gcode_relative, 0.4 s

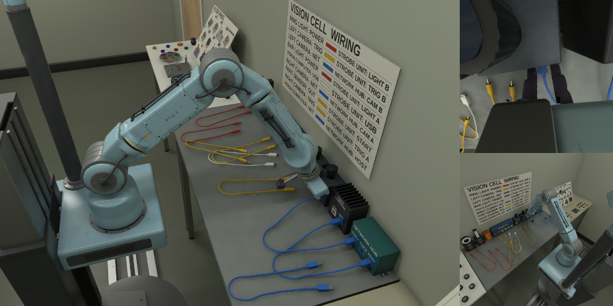R 662 -95 51, 38 0 -92, 0 -100 0, 21. Base. Camera 164 -847 863, 22 76 -61, 96 -29 -1

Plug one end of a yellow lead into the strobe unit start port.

G91 G1 X-12.4 Y32.6 Z17.6
